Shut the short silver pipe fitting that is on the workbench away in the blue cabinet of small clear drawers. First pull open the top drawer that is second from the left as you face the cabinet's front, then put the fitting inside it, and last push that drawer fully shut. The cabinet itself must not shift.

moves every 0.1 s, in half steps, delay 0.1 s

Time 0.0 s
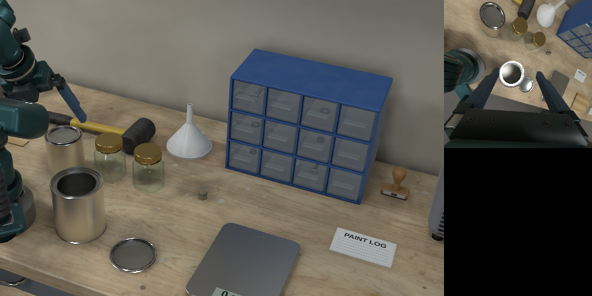C534 R430664505530590532595470497080

hold
R511502504497496497500
R528504508491490490497
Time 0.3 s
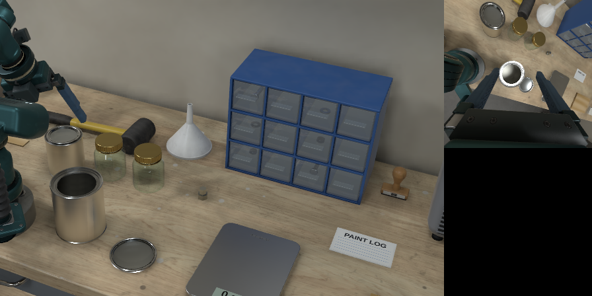C534 R430664506530590531595469497080

R557508516485482479500
R586512525479476470492
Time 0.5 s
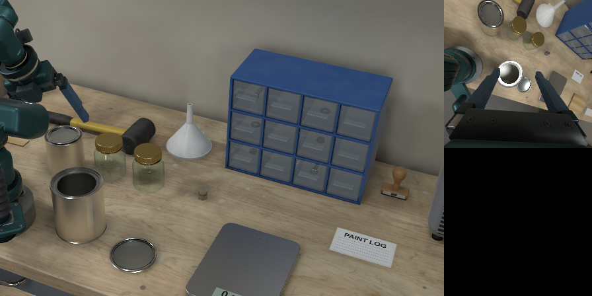C534 R432664506532590530594467500077

R610514532476476460500
R626514539476480456492
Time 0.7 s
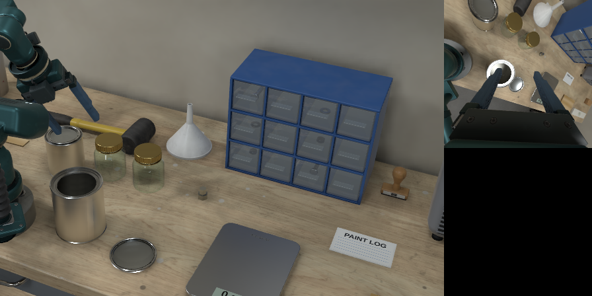C534 R441666508539588526590457511069

R633512543479484452500
R636510545482488451493
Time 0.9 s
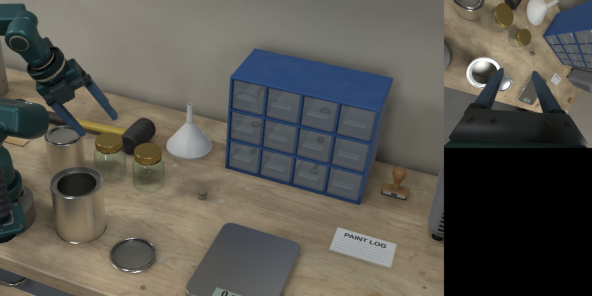C534 R452667511548585522583448518061

R636510547487490452500
R636510547491490453492
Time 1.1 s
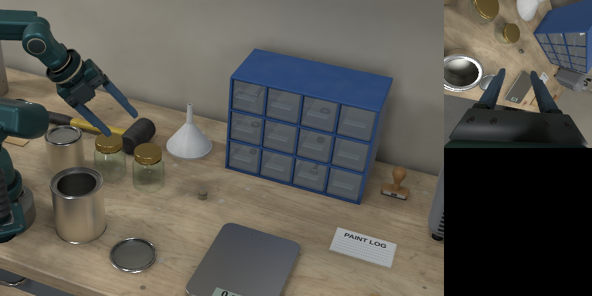C534 R463668515558579520575438523054

R636510548495492454500
R636510547499492453492
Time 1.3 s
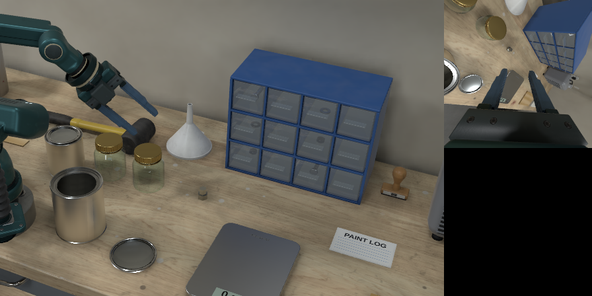C534 R471669518565574520569432526046

R619508544503492458500
R596506531504494466500
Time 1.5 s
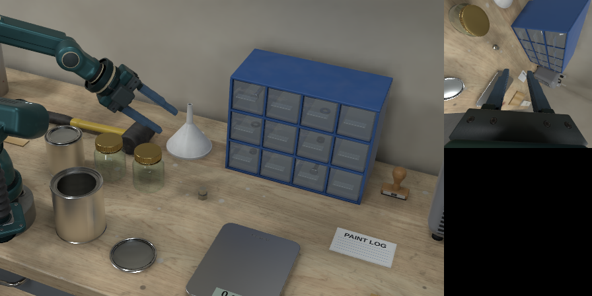C534 R484670522574563522557423527038

R572502526506494474500
R560502521508494480500
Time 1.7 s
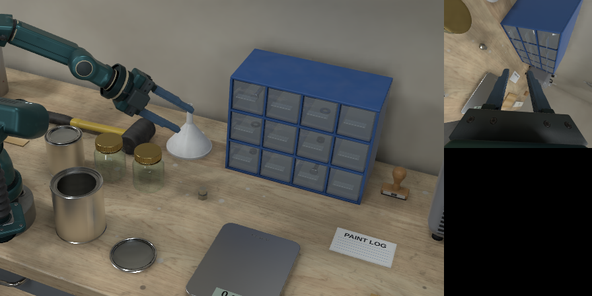C534 R491670525579557524551418527038

R556502520508494482493
R572504526511492477500
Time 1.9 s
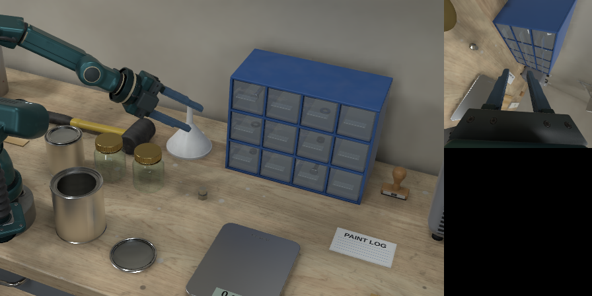C534 R495670526581552526546415527031

R594506536519488469500
R613506546526482461500
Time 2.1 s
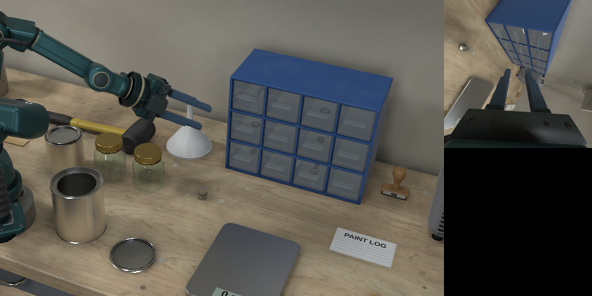C534 R500671528583548529541413525031

R622506550533478455500
R616504549537476455500
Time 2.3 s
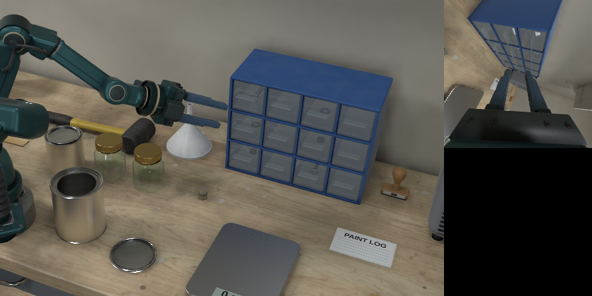C534 R512671533586533538528406519031

R605502544537476456503
R581502532530478462500
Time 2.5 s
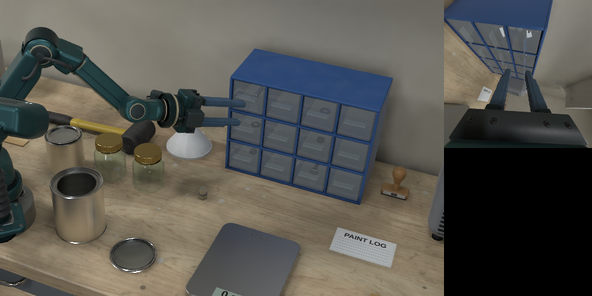C534 R521671537586518547515402510034

R556500522524482470496
R534500513516488480500
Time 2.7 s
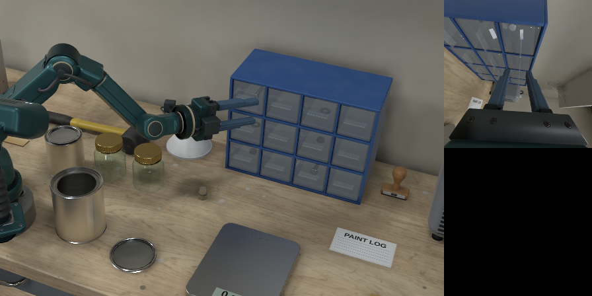C534 R525672539585509552507400505034

hold
hold
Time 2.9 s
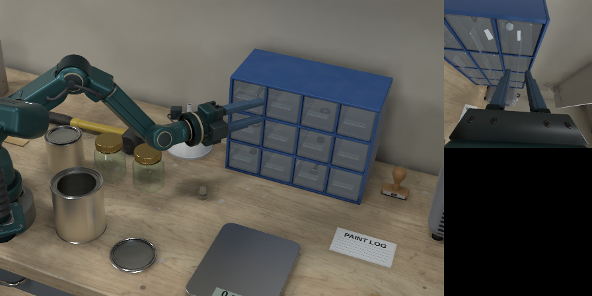C534 R528671540584502555502400500030

hold
hold
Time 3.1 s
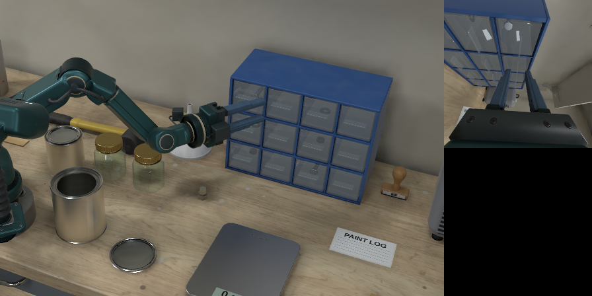C534 R528671540583500555500400500030

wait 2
R519502504
R537502508
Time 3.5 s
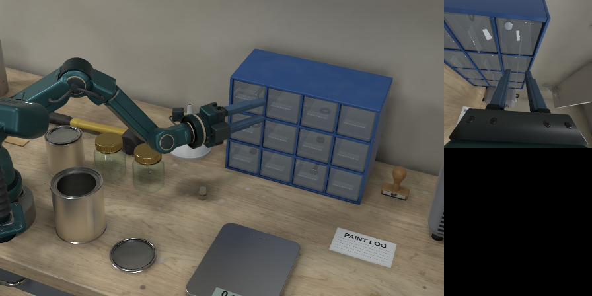C534 R529671540583500555501400500030

R547500516
R546500520
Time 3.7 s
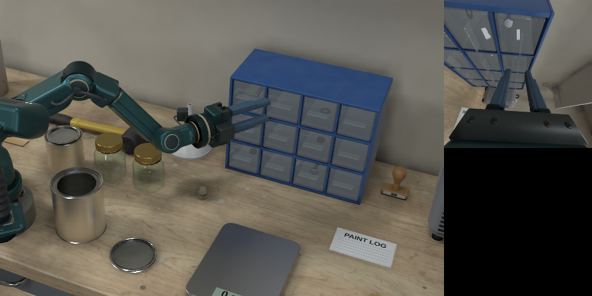C534 R533672541583500555500400500030

R539500520
R533500517
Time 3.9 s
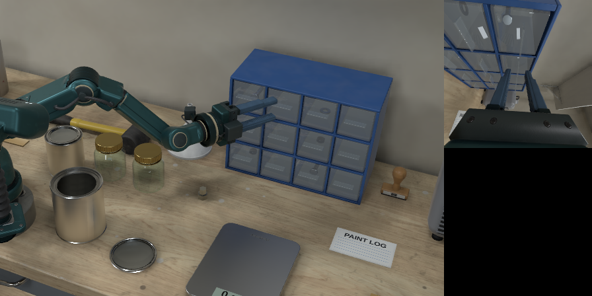C534 R536672543583500555500400500030

R521500512
hold
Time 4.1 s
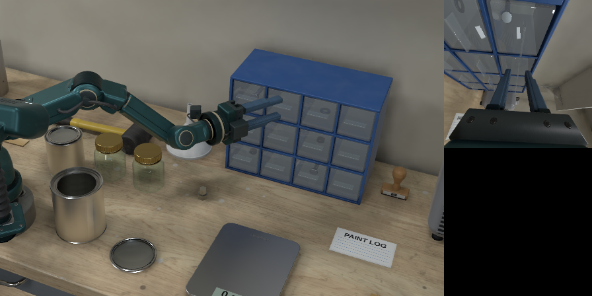C534 R538672544583500555501400500030

hold
R500500502500500498470
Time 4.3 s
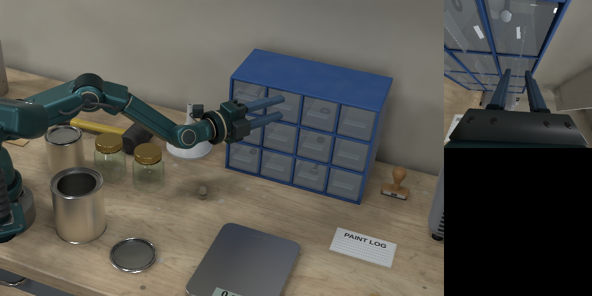C534 R539672544583500555501400500030

R500500500
hold
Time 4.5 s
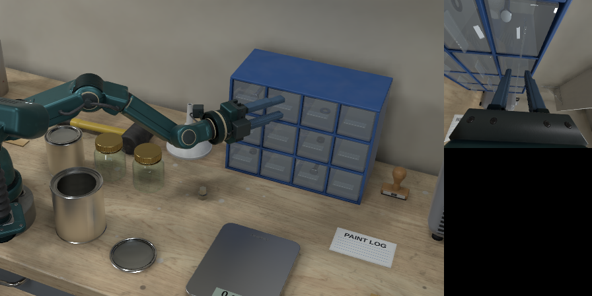C534 R539672544583500555500400500012

hold
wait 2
R494500485
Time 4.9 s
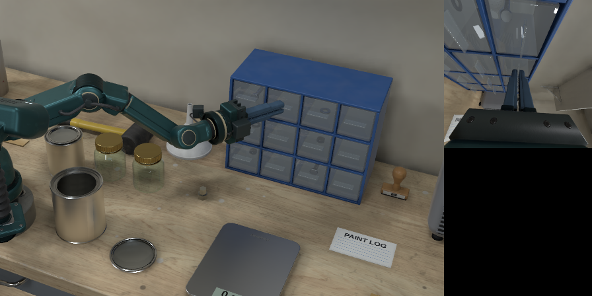C534 R539672544583500555500400500002

R488500466
R479500443
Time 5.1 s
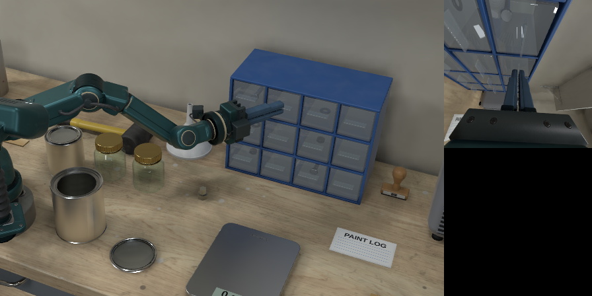C534 R538672543583500555500400500002

R471500427
R468500415
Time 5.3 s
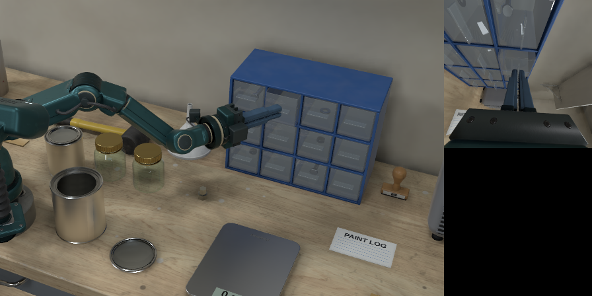C534 R537672539583500555500400500002

R465500412
R466500414
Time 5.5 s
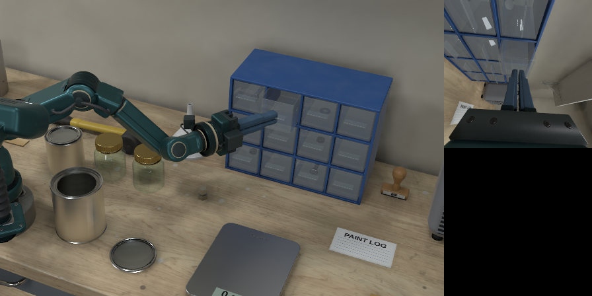C534 R534672532583500555500400500002

R469500419
R474500432
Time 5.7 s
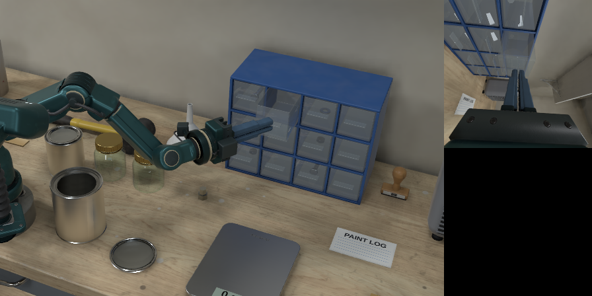C534 R531672523583500555500400500002

R480500449
R486500468
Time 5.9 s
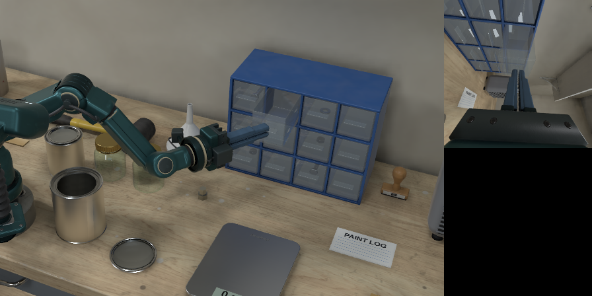C534 R529672519583500555500400500002

hold
hold
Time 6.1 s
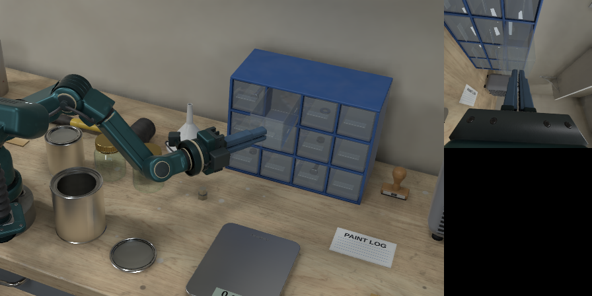C534 R528672517583500555500400500002

hold
hold
R500500500500502500520
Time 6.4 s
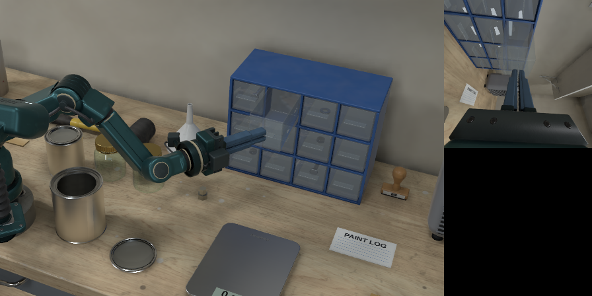C534 R528672517583500555500400500002

hold
hold
